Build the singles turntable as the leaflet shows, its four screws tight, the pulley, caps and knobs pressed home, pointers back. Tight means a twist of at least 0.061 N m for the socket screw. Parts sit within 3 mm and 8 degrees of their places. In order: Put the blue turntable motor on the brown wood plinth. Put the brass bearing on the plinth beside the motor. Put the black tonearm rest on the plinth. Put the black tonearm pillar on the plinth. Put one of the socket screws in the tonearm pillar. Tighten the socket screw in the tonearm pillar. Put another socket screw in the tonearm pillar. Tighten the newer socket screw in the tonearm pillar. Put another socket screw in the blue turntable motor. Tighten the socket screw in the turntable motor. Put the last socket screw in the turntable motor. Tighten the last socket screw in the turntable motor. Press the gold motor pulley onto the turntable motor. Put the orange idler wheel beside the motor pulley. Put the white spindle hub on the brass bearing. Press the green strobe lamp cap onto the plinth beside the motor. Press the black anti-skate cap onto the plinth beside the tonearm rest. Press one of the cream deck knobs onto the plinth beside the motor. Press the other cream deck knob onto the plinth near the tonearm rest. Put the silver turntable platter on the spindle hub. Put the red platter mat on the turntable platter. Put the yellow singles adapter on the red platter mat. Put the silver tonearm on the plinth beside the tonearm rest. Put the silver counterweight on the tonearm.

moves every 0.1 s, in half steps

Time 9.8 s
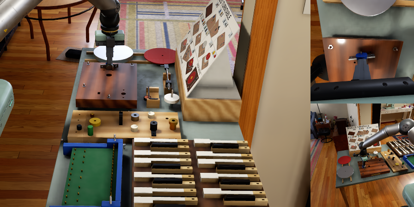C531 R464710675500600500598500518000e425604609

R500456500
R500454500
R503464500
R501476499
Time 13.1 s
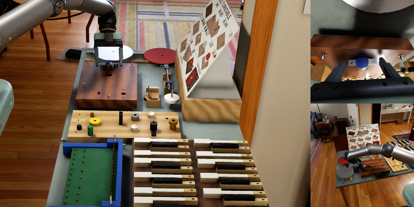C531 R464715676510578439598503520084e416638638

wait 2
R499500501500500500460
R499500501500500500460
R500502500500500500460
R500502500500500500490
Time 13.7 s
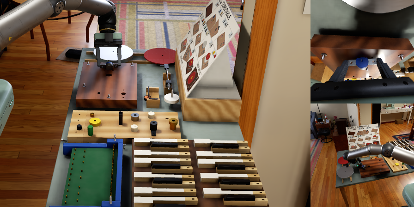C531 R464715677510578439598503520071e416638638

R500488500500500500490
R501464501500500500490
R503446494513500504500
R501446479533500507500
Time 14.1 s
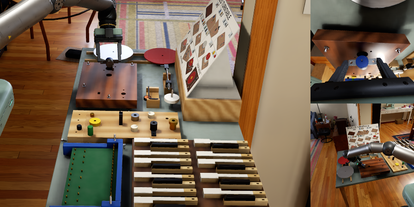C531 R464709676510581442598503521072e416632636

R498458465551500511500
R496480456565500514500
R497496452572502515500
R497500452574502514500
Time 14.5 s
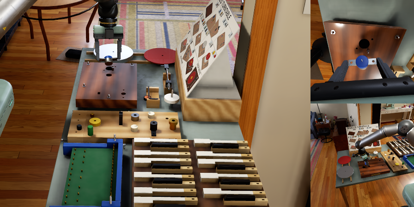C531 R463704667501599483598502522072e421602610

R497502458572500515500
R496502459571500517500e532464365
R500504458569500515500e536486367
R501508456567500512500e553514358
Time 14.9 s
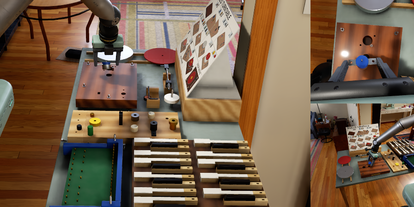C531 R462705658491593535597501522072e428592580

R503512455564500512500e567548344
R504516465551502511500e566568360
R504520482535502507500e552570399
R501518496520500503500e534552443
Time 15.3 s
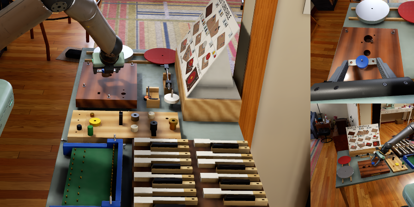C531 R463708650485573567598500522072e440604553

R501514499
hold
R501504501
hold
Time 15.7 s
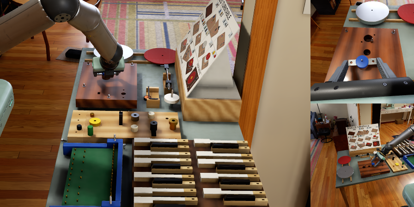C531 R463710650485571569598499522071e442607550

R500500500
hold
R501502499
R501506499501498501500
R501508501
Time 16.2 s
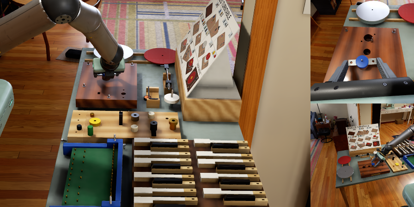C531 R463711650484570569597500523071e443608550

R501508501503500500500
hold
R501502499
hold
hold
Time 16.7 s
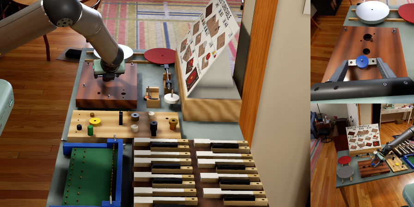C531 R463712650484570570597499522071e444610549

R499502499500500500514
R499502499500500500508
R500500500
hold
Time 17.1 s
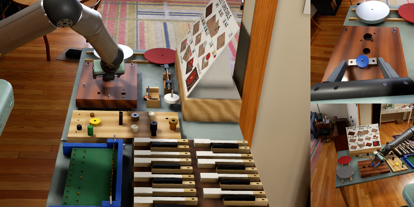C531 R463712650484570570597499522079e444610549

R499500501496500499500
R499500501480500497500
R499498501465500493500
R499496501456500490500
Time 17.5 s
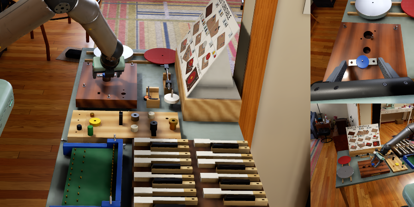C531 R463712650486579560597500523079e439602560

R501496499452500489500
R503496500450500488500
R503496500452500489500
R501498499452500489500
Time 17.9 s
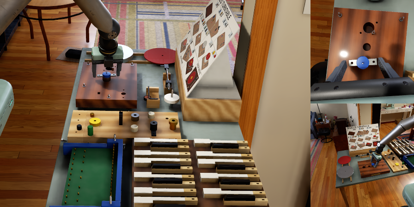C531 R463712650492594533597500523079e424591587

R500500500453500488500
R500498500462502490500
R501500499475502494500
R501500499487500496500
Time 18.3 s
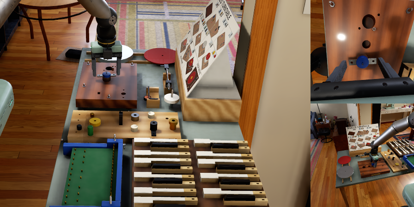C531 R463711650499600503598500522079e416592602

hold
hold
hold
R500502500500500500460
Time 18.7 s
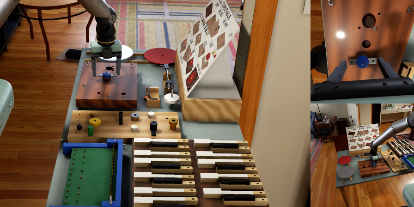C531 R463711650500600500598500522079e415592603

R500502500500500500460
R500500500500500500460
R500500500500500500460
hold
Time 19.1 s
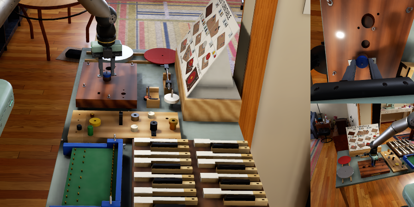C531 R463711650501600500598499522030e415592603

hold
R499496501
R500478503500496500500
R501460510500490500500
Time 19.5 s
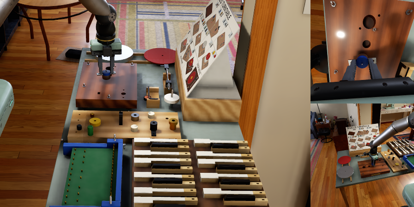C531 R463708651501600500597499524030e414591603

R502456533500480500500
R502464552500470500500
R502474561500466500500
R503482562500466500500
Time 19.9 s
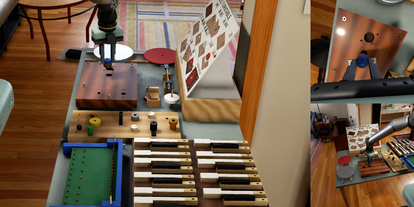C531 R464701662500600500589500545030e414592604

R503488565500466500500
R502498564500468500500
R500522548500472500500
R500542531500480500500
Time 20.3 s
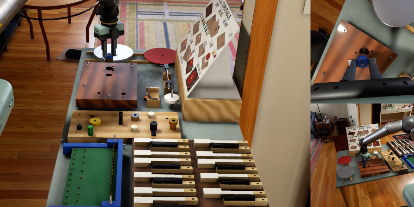C531 R464704674500600499577500564030e417598610

R502540516503490500500
R500528506
R501516499500500500500
R501510499
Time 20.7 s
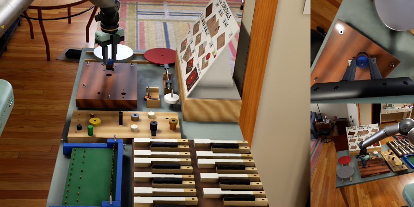C531 R464709675500600500575500566030e420602612

hold
hold
hold
R500502500500504500500
R500508500500508500500
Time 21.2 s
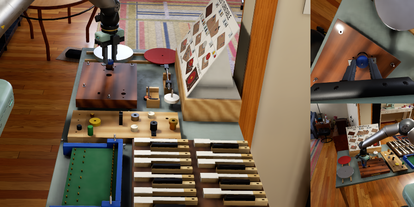C531 R464710675500600500576500565030e420603613

R499508501
R499506501
R500504500
R501504499
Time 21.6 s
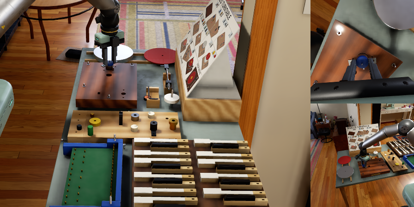C531 R464711675500600500577500564030e420603613

R501504499
R500504500
hold
hold
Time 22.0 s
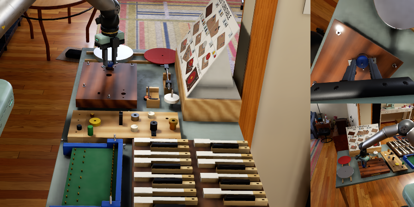C531 R464712675500600500577500564030e420604613

R500500500
hold
R500502500
R500508500
R500516500
R500516500
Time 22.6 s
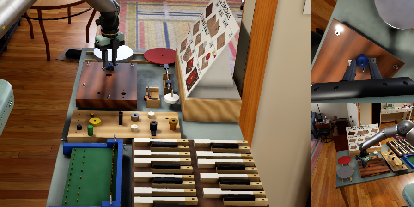C531 R464714675500600500577500564030e421605614

R500512500
R500506500
hold
hold
R500504500500500500515
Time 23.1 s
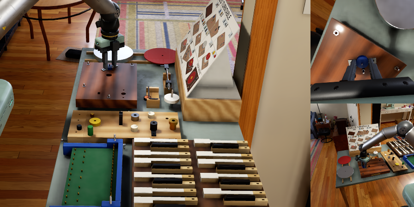C531 R464716675500600500577500564030e421606614

R500504500500500500514
hold
hold
R500488500e489492503
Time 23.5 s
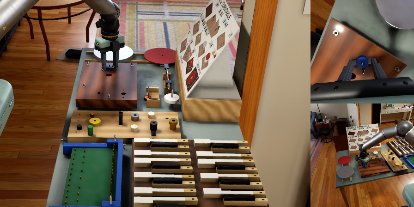C531 R464716675500600500577500564044e421606615

R500466500e484482499
R511454486e491474483
R532458456500502500500e504472465
R548472432500504500500e514476455
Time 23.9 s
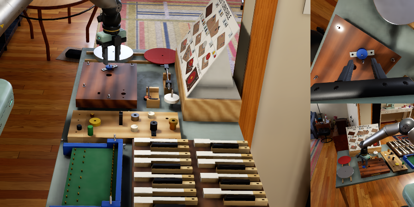C531 R467708671500600500578500563044e420601611

R555484419500504500500
R556492415500504500500
R555496413500506500500
R555498413
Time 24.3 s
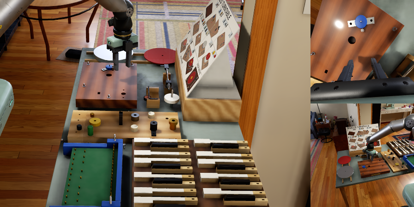C531 R479706652500600500580500560044e424598600

R556500412500504500500
R556500412500506500500
R556500412499506499500
R556500412499506499500
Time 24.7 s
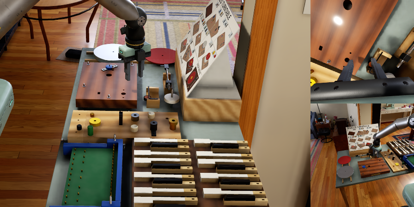C531 R492706633500600500582500557044e429597591

R556502412500506500500
R556502409
R556500412500504500500
R556498415500506500500
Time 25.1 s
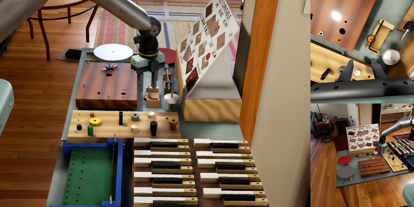C531 R503706616500600500584500555044e434599581

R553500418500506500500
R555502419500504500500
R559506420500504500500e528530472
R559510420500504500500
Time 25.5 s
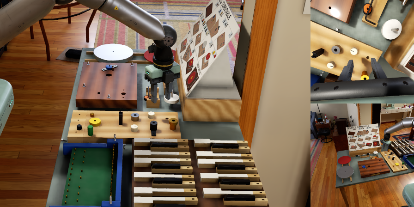C531 R517706595500600500586500551044e440604573

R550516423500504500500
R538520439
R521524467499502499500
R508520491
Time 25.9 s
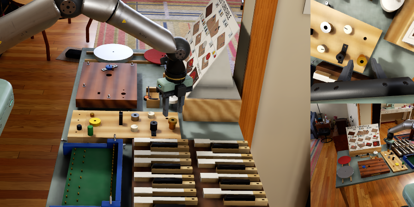C531 R525710583500600500587500549044e446611568

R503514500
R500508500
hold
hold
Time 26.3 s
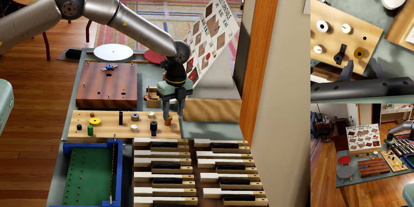C531 R525713583500600500587500549044e446612568

hold
R490490510
R482482518
R482490518
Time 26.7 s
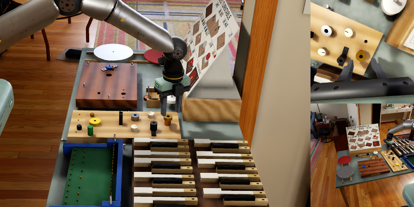C531 R523710585501600500587500549044e445610569

R487508513
R494514506
R499510501
hold
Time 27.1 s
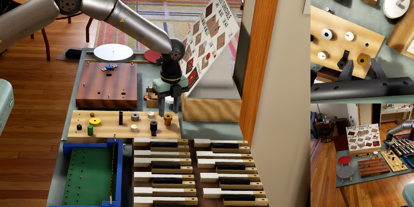C531 R522713586500600500587500549044e444610569

hold
hold
R500508500
R500516500
R500518500
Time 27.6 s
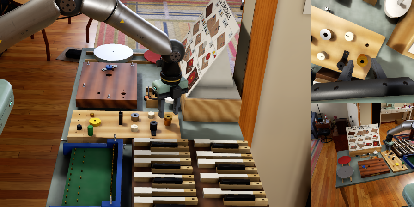C531 R522714586500600500587500549044e445610569

R501514501
R500510500
R500506500
R500504500
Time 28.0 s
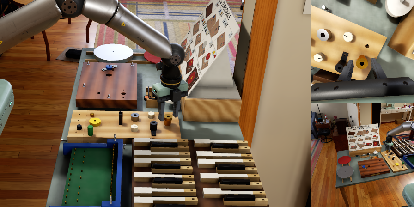C531 R522716586500600500587500549044e446612570

R500502500
hold
hold
hold
R500500500500500500460
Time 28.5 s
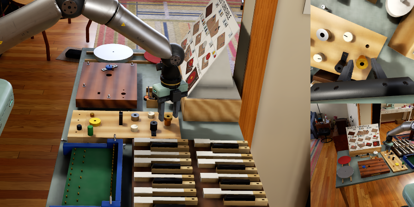C531 R522717586500600500587500549044e446612570

R500500500500500500460
R500500500500500500470
hold
R500498500
R496480504
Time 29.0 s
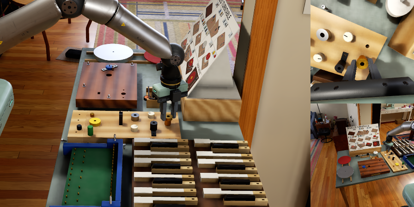C531 R522717586500600500587500549029e446612570

R489462517
R469460543
R452470568
R442478581
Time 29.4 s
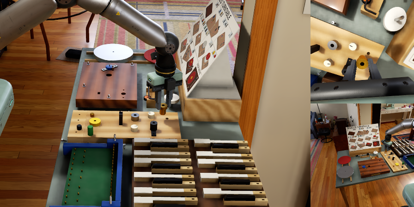C531 R517710593501600500587500549029e440605573

R438486585
R438490585
R437490584
R435492582
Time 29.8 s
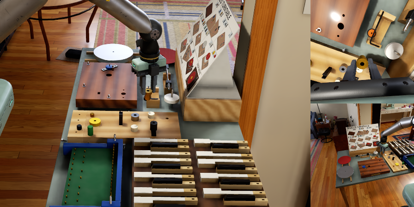C531 R502707614501600500587500549029e433598582

R433496582
R433494585e465484544
R434492584e465486544
R434490584e466488540
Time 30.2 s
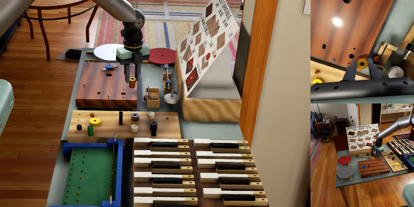C531 R489706630501600500587500549029e426594591

R434492581e469490540
R435492582
R441494582
R442504578
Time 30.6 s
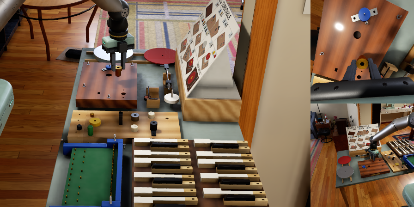C531 R473704650500600500587500549029e419593600

R447512571
R465518547
R485520521
R494516506
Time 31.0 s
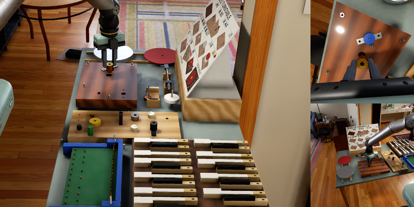C531 R465708661500600500587500549029e417595606

R499510501
hold
hold
hold
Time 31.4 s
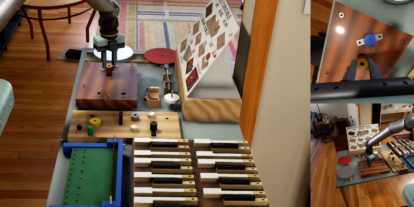C531 R465709661500600500587500549029e417596606

R500502500
R500506500
R499508499
R499506499
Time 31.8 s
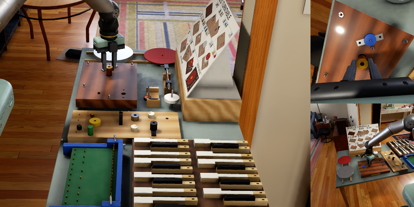C531 R465710661500600500587500549029e418596607

R497504500
R499504501
R499504501
R500504500
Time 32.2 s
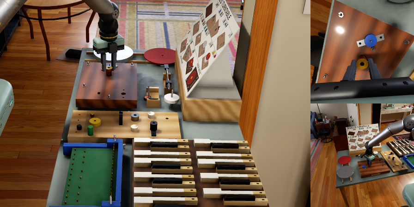C531 R464711661500600500587500549029e418597607

R500502500
hold
hold
R500512500
R500524500
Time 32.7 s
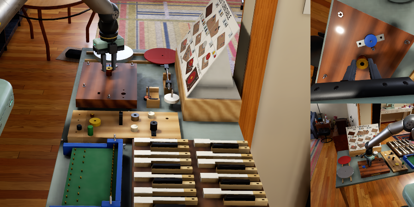C531 R465712661500600500587500549029e418597607

R500526500
R500520500
R500512500
hold
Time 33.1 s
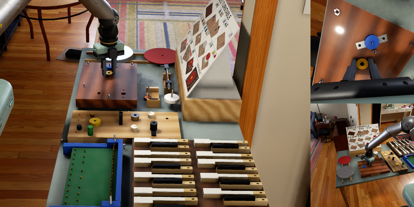C531 R465717661500600500587500549029e420599609

hold
R500502500500500500515
R500502500500500500510
R500502500
